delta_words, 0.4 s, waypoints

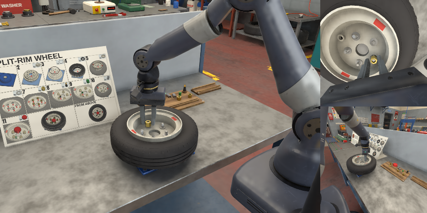R -33 486 784, 0 100 0, -100 0 9, 23. Base. Camera 573, 1 48 88, 100 -2 0

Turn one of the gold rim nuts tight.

R down 1 ccw 31 close 12
